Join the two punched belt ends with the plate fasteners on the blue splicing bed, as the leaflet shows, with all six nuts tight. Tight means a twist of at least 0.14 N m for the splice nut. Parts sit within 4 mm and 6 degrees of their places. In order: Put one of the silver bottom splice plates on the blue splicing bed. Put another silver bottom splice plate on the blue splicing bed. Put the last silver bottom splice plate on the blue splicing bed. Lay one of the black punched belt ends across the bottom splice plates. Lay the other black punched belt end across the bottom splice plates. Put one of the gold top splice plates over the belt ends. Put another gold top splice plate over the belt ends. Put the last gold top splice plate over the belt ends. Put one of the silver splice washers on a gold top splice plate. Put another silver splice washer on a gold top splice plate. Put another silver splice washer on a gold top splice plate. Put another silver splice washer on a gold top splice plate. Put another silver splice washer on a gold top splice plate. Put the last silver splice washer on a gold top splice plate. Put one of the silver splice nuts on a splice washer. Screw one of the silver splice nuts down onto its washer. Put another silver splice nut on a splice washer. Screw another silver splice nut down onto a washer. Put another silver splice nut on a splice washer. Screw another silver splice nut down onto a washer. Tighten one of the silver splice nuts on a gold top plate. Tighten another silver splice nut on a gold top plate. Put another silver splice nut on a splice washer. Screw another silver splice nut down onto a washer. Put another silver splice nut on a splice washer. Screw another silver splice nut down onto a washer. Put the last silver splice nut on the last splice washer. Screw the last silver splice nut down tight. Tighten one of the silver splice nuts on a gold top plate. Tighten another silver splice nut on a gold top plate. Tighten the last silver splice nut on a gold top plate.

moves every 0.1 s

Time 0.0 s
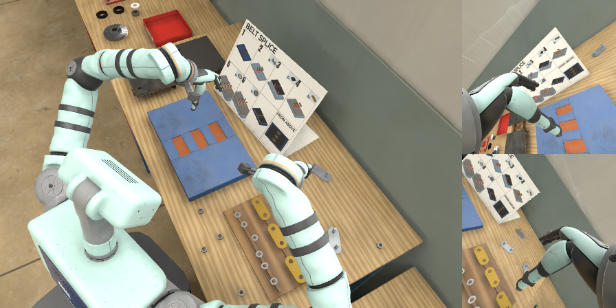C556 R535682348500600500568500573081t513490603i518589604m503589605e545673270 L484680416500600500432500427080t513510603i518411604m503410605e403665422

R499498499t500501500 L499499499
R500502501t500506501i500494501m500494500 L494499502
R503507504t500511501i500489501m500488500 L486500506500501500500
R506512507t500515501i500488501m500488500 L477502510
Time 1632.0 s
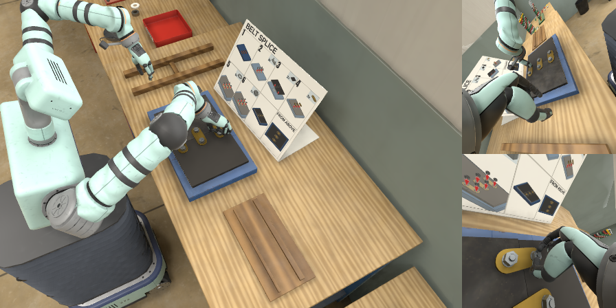C556 R491747436502600499594497466006t512526590i516551592m506538552e462669377 L425722481500600500421501562017t513481604i513440605m505463562e336678511

hold
hold
R498499498500503500500
R498499498500504500500
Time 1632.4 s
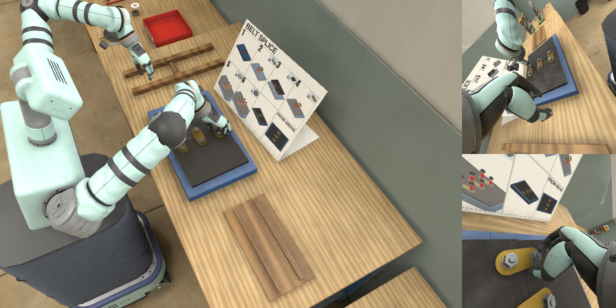C556 R491747436502600499593497463006t513526590i515551592m506538552e461669378 L425722481500600500421501562017t513481604i513440605m505463562e336678511

R498499498500504500500
R498499498500505500500
R499499498500505500500
R499499498501505500500
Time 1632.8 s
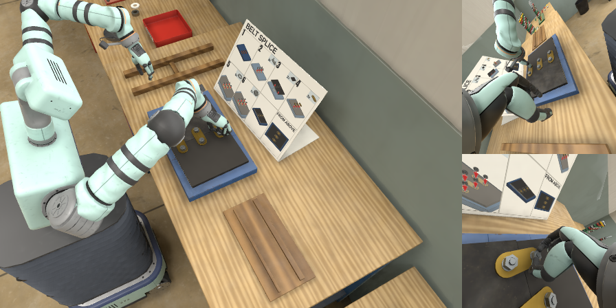C556 R491747435502600498590497457006t513526590i515551592m506538552e460669380 L425722481500600500421501562017t513481604i513440605m505463562e336678511

R499499499501505500500
R499499499500505500500
hold
hold
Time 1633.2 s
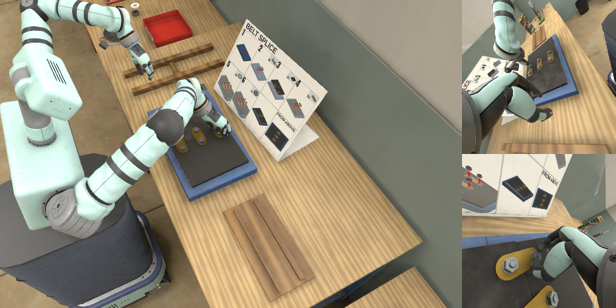C556 R491747436502600499588497453007t513526590i515551592m506538552e460669381 L425722481500600500421501562017t513481604i513440605m505463562e336678511

Rt505513493i502487493
Rt502505498i501495498
Rt500499500i500501500
Rt500498500
Rt500497500i500502500
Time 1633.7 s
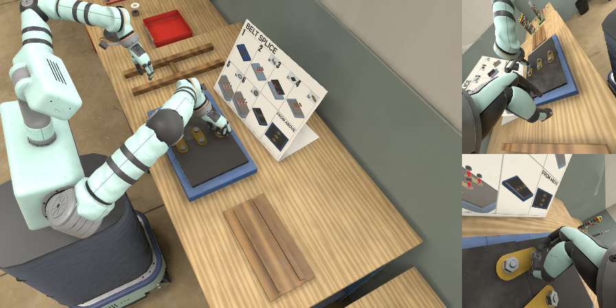C556 R491747436502600499588497452008t513525590i515552592m506538552e460670381 L425722481500600500421501562017t513481604i513440605m505463562e336678511

Rt500497500i500503500
R499498498t500495500i499507499m500500502
R499498498t500497500m500499505
Rt501498500i499504500m500500506
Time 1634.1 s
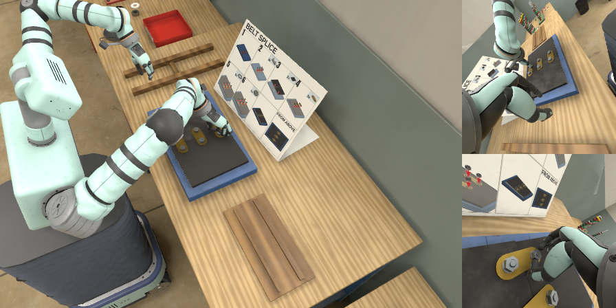C556 R491747435502600499588497452015t513520590i514558591m506537554e459669381 L425722481500600500421501562017t513481604i513440605m505463562e336678511

Rt501500500i500501500m500500505
Rm500500505
hold
Rm500499503
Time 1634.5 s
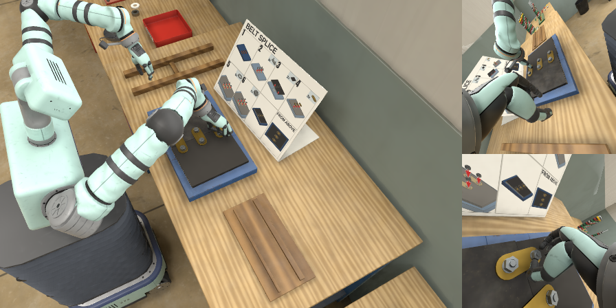C556 R491747435502600499588497452016t513520590i514559591m506537561e459669381 L425722481500600500421501562017t513481604i513440605m505463562e336678511

hold
hold
R499495499500496500500
R499491500500492500500
R499491500500489500500
